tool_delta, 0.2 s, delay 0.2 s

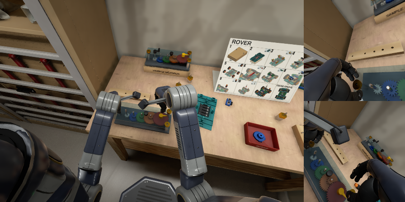R 40 521 337, 0 100 0, -22 0 97, 29, tips 15 25 124, 24 69 125, 6 69 125, -10 40 66, -21 39 60. L -167 597 376, 0 100 0, 34 0 -94, 30, tips 15 -24 124, 24 -69 126, 6 -69 126, -10 -40 66, -22 -39 59. Base. Head 12 55. Camera 685, 0 82 57, 100 0 0

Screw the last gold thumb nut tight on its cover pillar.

R501501500500500500499t500499500i500500500m500500500r500500500l500500500 L499498501500499431499t501500500i500500500m500500500r500500500l500500500 E500500
